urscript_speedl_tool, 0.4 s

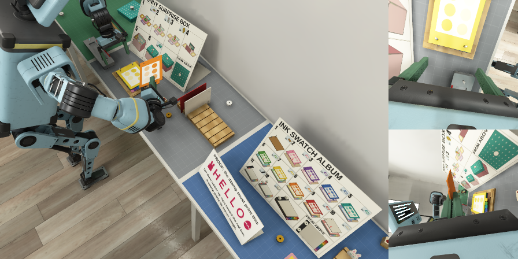R -170 986 869, -8 1 100, 41 91 2, 1. L -380 1104 1123, 16 97 -20, -79 0 -61, 110. Base. Camera 1168, 0 84 54, 100 0 0

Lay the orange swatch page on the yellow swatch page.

speedl(in_tool([-0.074, 0.007, 0.093, 0.06, -0.49, 0.45]), a=5) # right
rq_move(254) # right
speedl(in_tool([0.000, 0.000, 0.000, 0.00, 0.00, 0.00]), a=5) # left
rq_move(0) # left
set_base([0.000, 0.000, 0.000])
